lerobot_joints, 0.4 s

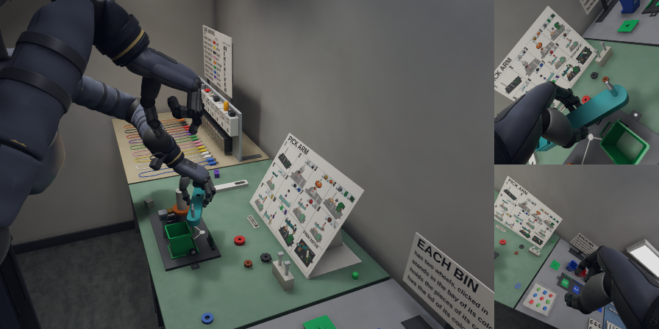R joints 93 70 -44 119 92 -103 37, 420 -301 557, 0 0 -100, 98 19 0, 23, tips 14 21 124, 15 74 125, 6 43 74, -10 40 66, -21 39 59. L joints 49 37 -76 121 22 -82 68, 460 72 171, 0 0 -100, -98 19 -1, 30, tips 15 -24 124, 24 -69 126, 6 -69 125, -10 -43 56, -22 -42 51. Torso joints 821. Base. Camera 426 -872 788, 17 87 -47, 98 -18 1
{"right_j1.pos": 93.3, "right_j2.pos": 69.7, "right_j3.pos": -44.1, "right_j4.pos": 119.4, "right_j5.pos": 92.2, "right_j6.pos": -102.9, "right_j7.pos": 37.2, "right_grip.pos": 24, "right_thumb_x.pos": 14.5, "right_thumb_y.pos": 20.7, "right_thumb_z.pos": 124.1, "right_index_x.pos": 14.8, "right_index_y.pos": 73.6, "right_index_z.pos": 125.1, "right_middle_x.pos": 6.4, "right_middle_y.pos": 43.3, "right_middle_z.pos": 74.0, "right_ring_x.pos": -9.8, "right_ring_y.pos": 39.9, "right_ring_z.pos": 65.7, "right_little_x.pos": -21.1, "right_little_y.pos": 38.7, "right_little_z.pos": 59.3, "left_j1.pos": 48.8, "left_j2.pos": 36.7, "left_j3.pos": -75.8, "left_j4.pos": 121.3, "left_j5.pos": 21.8, "left_j6.pos": -81.6, "left_j7.pos": 68.4, "left_grip.pos": 31, "left_thumb_x.pos": 14.8, "left_thumb_y.pos": -23.8, "left_thumb_z.pos": 124.4, "left_index_x.pos": 23.8, "left_index_y.pos": -68.9, "left_index_z.pos": 125.6, "left_middle_x.pos": 5.8, "left_middle_y.pos": -69.0, "left_middle_z.pos": 125.1, "left_ring_x.pos": -10.5, "left_ring_y.pos": -42.7, "left_ring_z.pos": 55.9, "left_little_x.pos": -21.8, "left_little_y.pos": -41.8, "left_little_z.pos": 50.9, "t1.pos": 821.1, "forward.pos": 0.0, "left.pos": 0.0, "turn_left.pos": 0.0}

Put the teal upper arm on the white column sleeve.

{"right_j1.pos": 93.3, "right_j2.pos": 69.7, "right_j3.pos": -44.1, "right_j4.pos": 119.4, "right_j5.pos": 92.2, "right_j6.pos": -102.9, "right_j7.pos": 37.2, "right_grip.pos": 24, "right_thumb_x.pos": 14.6, "right_thumb_y.pos": 20.6, "right_thumb_z.pos": 124.2, "right_index_x.pos": 14.8, "right_index_y.pos": 73.3, "right_index_z.pos": 125.1, "right_middle_x.pos": 6.3, "right_middle_y.pos": 43.7, "right_middle_z.pos": 73.4, "right_ring_x.pos": -9.9, "right_ring_y.pos": 40.0, "right_ring_z.pos": 65.7, "right_little_x.pos": -20.8, "right_little_y.pos": 38.6, "right_little_z.pos": 59.2, "left_j1.pos": 47.3, "left_j2.pos": 40.0, "left_j3.pos": -70.3, "left_j4.pos": 127.8, "left_j5.pos": 21.9, "left_j6.pos": -96.3, "left_j7.pos": 80.3, "left_grip.pos": 16, "left_thumb_x.pos": 17.3, "left_thumb_y.pos": -51.3, "left_thumb_z.pos": 115.4, "left_index_x.pos": 21.8, "left_index_y.pos": -54.9, "left_index_z.pos": 121.6, "left_middle_x.pos": 5.5, "left_middle_y.pos": -55.5, "left_middle_z.pos": 120.0, "left_ring_x.pos": -10.6, "left_ring_y.pos": -42.4, "left_ring_z.pos": 55.9, "left_little_x.pos": -21.1, "left_little_y.pos": -41.0, "left_little_z.pos": 51.6, "t1.pos": 821.2, "forward.pos": 0.0, "left.pos": 0.0, "turn_left.pos": 0.0}
